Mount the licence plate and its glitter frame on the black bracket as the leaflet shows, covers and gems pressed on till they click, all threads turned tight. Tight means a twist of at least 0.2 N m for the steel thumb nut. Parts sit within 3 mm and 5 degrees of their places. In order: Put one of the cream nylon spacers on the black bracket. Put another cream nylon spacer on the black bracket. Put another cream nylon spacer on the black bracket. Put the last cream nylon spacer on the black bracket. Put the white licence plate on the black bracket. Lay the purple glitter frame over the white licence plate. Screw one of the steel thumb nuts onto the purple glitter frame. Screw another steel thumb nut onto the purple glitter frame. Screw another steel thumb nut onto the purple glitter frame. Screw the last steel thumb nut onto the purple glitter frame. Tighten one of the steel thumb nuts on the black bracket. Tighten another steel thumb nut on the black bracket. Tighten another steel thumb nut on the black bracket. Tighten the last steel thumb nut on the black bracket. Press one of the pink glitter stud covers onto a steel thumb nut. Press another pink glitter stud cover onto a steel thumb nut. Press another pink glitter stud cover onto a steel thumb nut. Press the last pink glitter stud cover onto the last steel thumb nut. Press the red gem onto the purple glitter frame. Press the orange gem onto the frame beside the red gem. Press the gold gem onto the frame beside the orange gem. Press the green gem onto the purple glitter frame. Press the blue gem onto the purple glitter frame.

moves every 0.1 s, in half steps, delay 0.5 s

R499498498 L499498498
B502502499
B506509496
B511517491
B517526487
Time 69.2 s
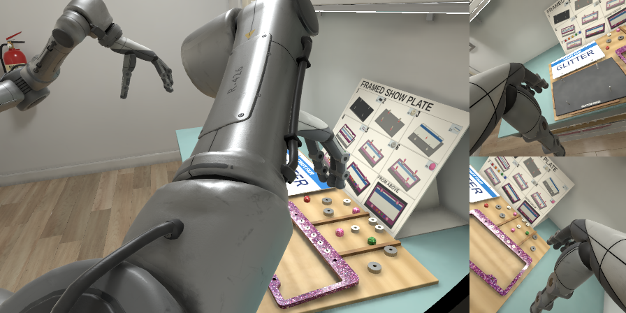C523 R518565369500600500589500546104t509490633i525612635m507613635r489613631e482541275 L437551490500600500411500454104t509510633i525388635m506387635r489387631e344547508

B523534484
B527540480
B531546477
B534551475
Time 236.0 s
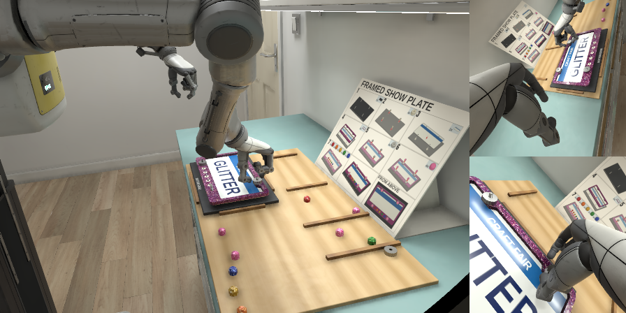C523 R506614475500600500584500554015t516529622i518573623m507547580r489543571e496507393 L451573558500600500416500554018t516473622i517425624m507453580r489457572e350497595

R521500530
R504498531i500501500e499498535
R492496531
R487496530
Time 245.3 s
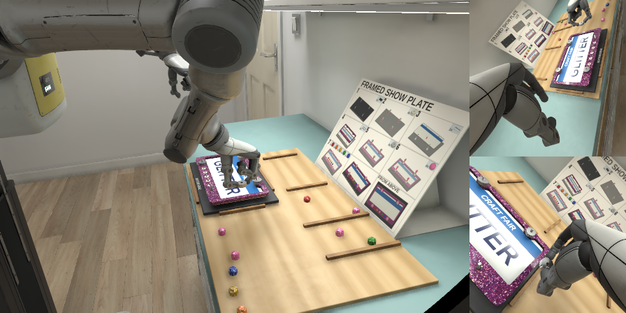C523 R494605452501600501587499550009t517535622i518570623m507548568r489546560e494505367 L451573557499600500416500554018t516473622i517425624m507453580r489457572e350497595

Rt500506498e499504508
Rt500506498
R499498498t500506498
Rt500506498
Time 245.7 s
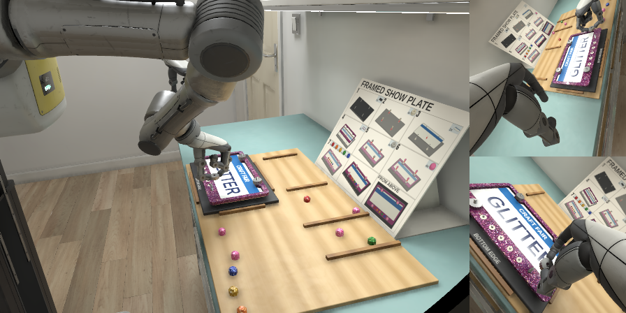C523 R478605464500600500584500554009t517535622i518570623m507548568r489546560e496511382 L451573558500600500416500554018t516473622i517425624m507453580r489457572e350496595

R500504500t500506498
R500510500t500506498
R499514498t500506498
R497512497t500506498
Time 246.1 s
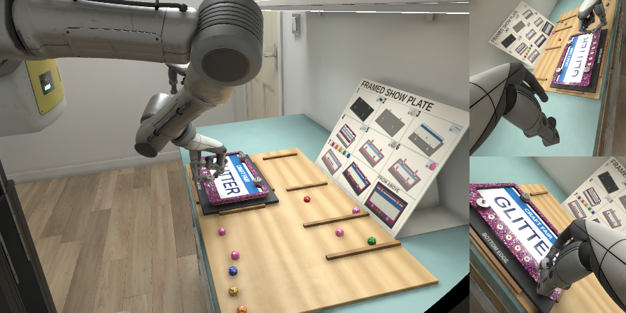C523 R476607464500600500584500554009t517534622i518570623m507548568r489546560e496513385 L451573557500600500416500554018t516473622i517425624m507453580r489457572e350496596

R497508497502500499500t500506498
R499506498t500506498
R499506498t500506498
R500506497t500506498
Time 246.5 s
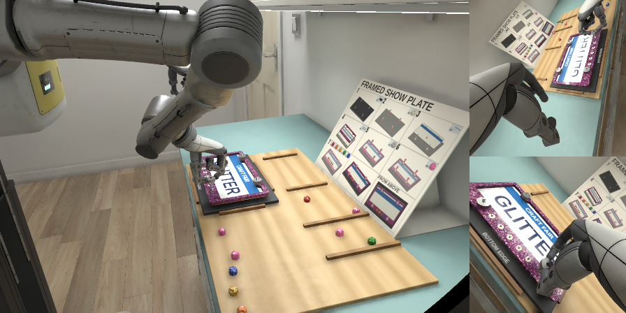C523 R476608465500600500584500554009t517534622i518570623m507548568r489546560e496514386 L451573557500600500416500554018t516473622i517425624m507453580r489457572e350496595

Rt500506499
Rt500506499
Rt500506498
Rt500507498
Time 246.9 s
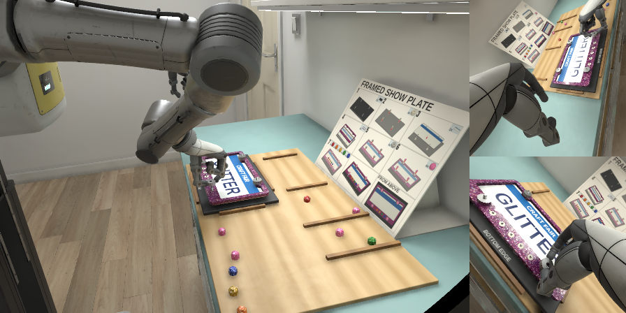C523 R476610465501600501584499554009t517534622i518570623m507548568r489546560e495517385 L451573557500600500416500554018t516473622i517425624m507453580r489457572e350496596

R497500497t500507498
R499504498t500507498
R499508498t500507498e499502508
R499508498t500507498
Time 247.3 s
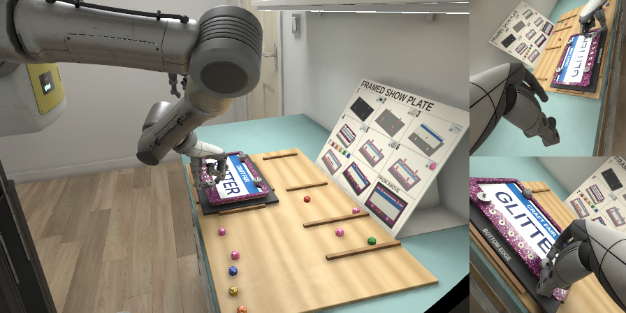C523 R476611465501600501584499554009t517534622i518570623m507548568r489546560e495517385 L451573557500600500416500554018t516473622i517425624m507453580r489457572e350496596

R499506498t500505498i501495498
R497504497t500502500i500498500
R499502498t500499500i500501500
R500502500
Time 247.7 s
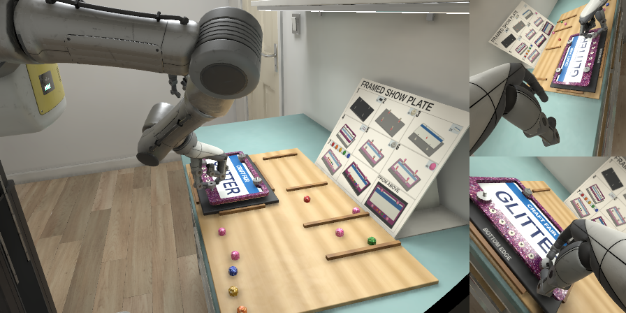C523 R476612465501600501584499554009t517534622i518570623m507548568r489546560e495518385 L451573557500600500416500554018t516473622i517425624m507453580r489457572e350496596

R503504500498500501500t500499500i500501500
R519504494t500499500i500501500
R533500492t500497500i500503500
R522498504i500502500
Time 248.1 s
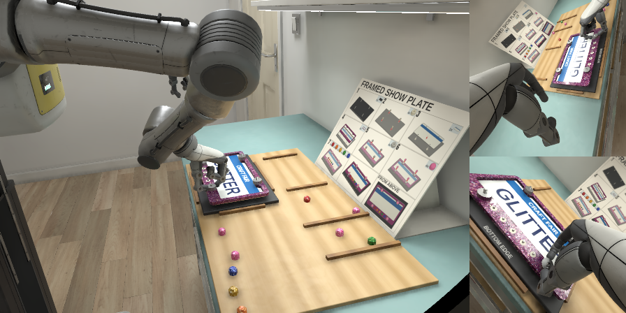C523 R476614465501600501584499554010t517534622i518571624m507548568r489546560e495519386 L451573557500600500416500554018t516473622i517425624m507453580r489457572e350496596

R503498521i500501500e501498526
R491498535t501506499i500499500e500502540
R481500536t502510498e499508538
R464500510t503515498e497514521
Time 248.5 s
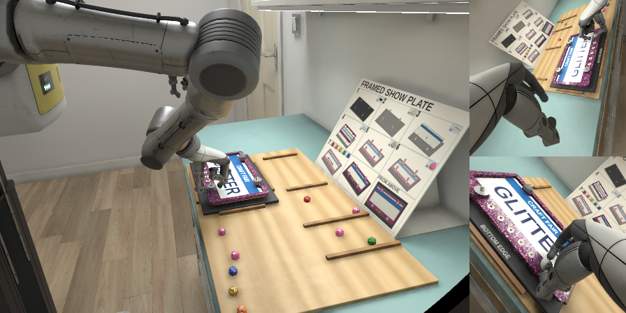C523 R479615464500600500584500554016t516529623i518572624m507548568r489546560e495518386 L450573557500600500416500554018t516473622i517425624m507453580r489457572e350496596

R452498478t503515497e497516497
R469498461t501505499m500500502r500499502e499510477
R496500456t500497501m500499506r500499505e501498467
R510500460t499494501m500500506r500499506
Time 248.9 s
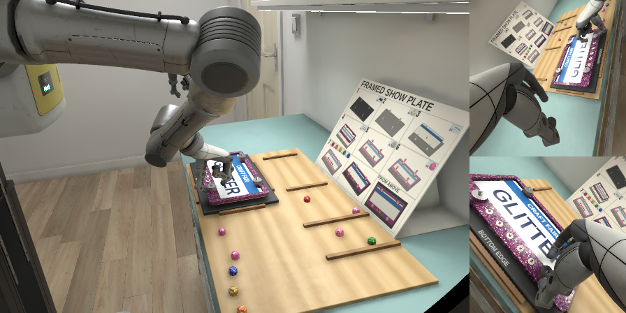C523 R479614468500600500584500554026t514519624i518573624m507548568r489546560e495518388 L451573557500600500416500554018t516473622i517425624m507453580r489457572e350497595

R518502460t499495501m500499506r500499505
R532502488i500489497r500499503
R546500519i501489497e504482507
R529496536i500496499m500500501r500499501e504486529
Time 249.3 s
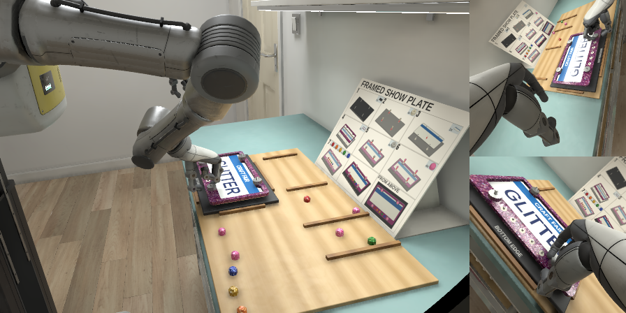C523 R472614466500600500584500554012t517534621i518576624m507548569r489546561e495520389 L451573558500600500416500554018t516473622i517425624m507453580r489457572e350496596

R502496538i500501501m500500502r500500502e500500537
R488498537r500500502e499506538
R481498533t502508499i500502501
R464498508t502513498
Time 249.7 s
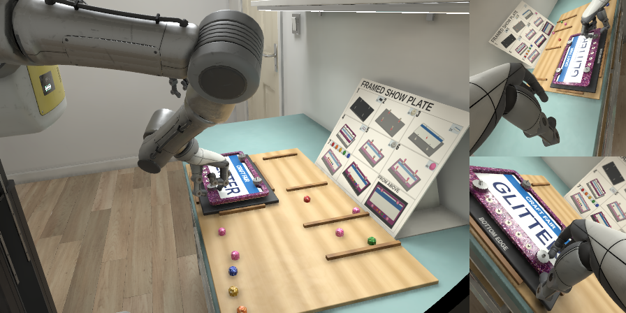C523 R478615461500600500584500554016t516528622i518573623m507547576r489544567e495519382 L451573557500600500416500554018t516473622i517425624m507453580r489457572e350496596

R452500478t502513498e497518497
R469500461t501504500m500500501e498510480
R494498457t500499501r500500501e501498467
R510500460t499497501m500500501e502490463
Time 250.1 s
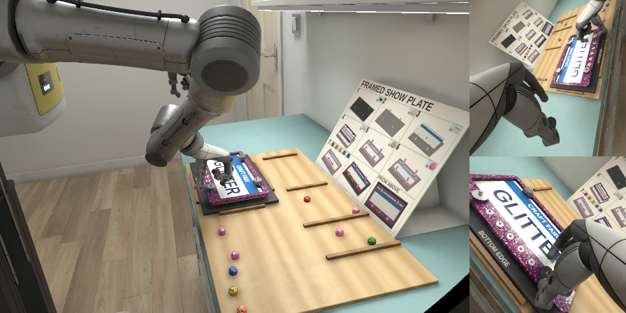C523 R479614469500600500584500554025t514518623i518572624m507547578r489544569e495517388 L451573557500600500416500554018t516473622i517425624m507453580r489457572e350496595

R518502460i499494498e502486463
R532502488i500489497e502484485
R544498520i500489497e504482510
R529498536i500496499e502490527
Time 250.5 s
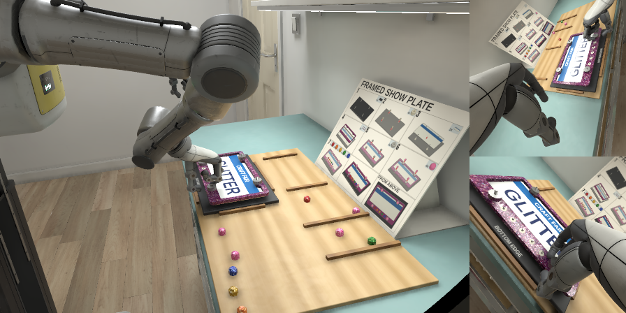C523 R472614466500600500584499554014t517531622i518576625m507547579r489544570e495520389 L451573558500600500416500554018t516473622i517425624m507453580r489457572e350496596

R500498537i500501500m500500501r500500501e501502534
R488496537e499508535
R481498536t501508499e498512537
R467500508t502512498i500501501e497514518
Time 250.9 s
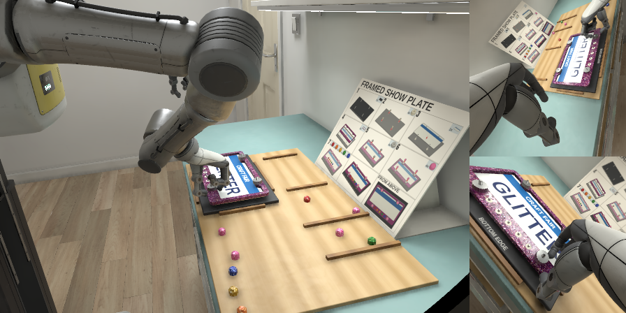C523 R478615462500600500584500554015t516529623i518573623m507547579r489544570e495518383 L451573557500600500416500554018t516473622i517425624m507453580r489457572e350496596

R452500476t502512498e497516497
R467500460t501504499e499512477
R494498457t500499500e501498467
R510500460e502490463
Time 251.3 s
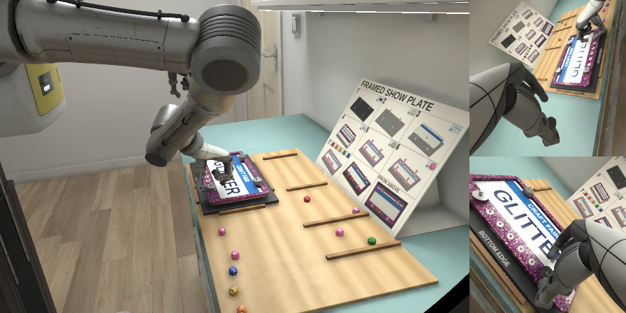C523 R479614469500600500584500554025t514519624i518573623m507547580r489544571e495517389 L450573557500600500416500554018t516473622i517425624m507453580r489457572e350497595

R517502461t499498501i499493498e501490465
R532502488i500489497e501488486
R546500519t500499500i501489497e504480510
R529498536i500496499
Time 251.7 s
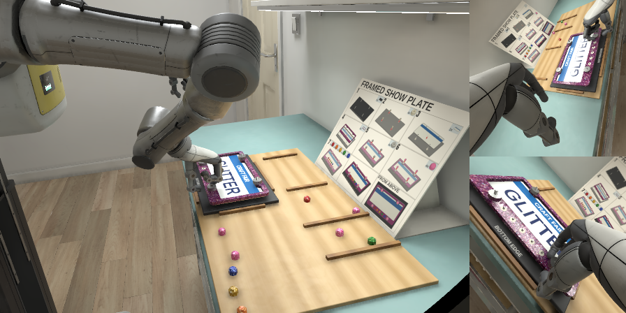C523 R472614466500600500584499554015t516531622i518577625m507547580r489544571e495520389 L451573558500600500416500554018t516473622i517425624m507453580r489457572e350496596

R500498537i500501501
R488496537
R481498536t501508499
R467498508t502512499i500501500e497512521
